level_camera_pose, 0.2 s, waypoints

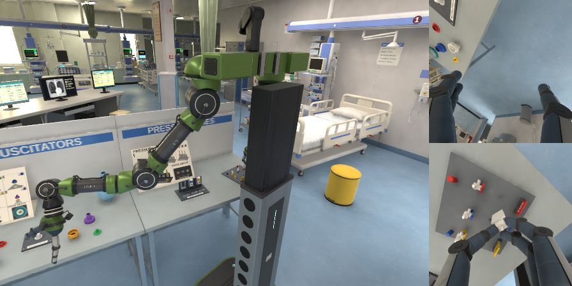R 281 861 1590, 0 100 0, 96 0 -29, 4, tips 0 -11 144, 12 15 147, -12 5 144. L -645 730 660, -45 88 -17, 82 34 -46, 126, tips 0 75 145, 12 -73 147, -12 -73 147. Base. Camera 1717, 1 39 92, 100 -2 0
R570715647500600500596500471004t500500500i500500500m500500500 L339682415455588483582534454126t500500500i500500500m500500500 B500500500

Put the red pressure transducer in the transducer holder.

R557704640500600500595500469000t500506497i500490496m500501499
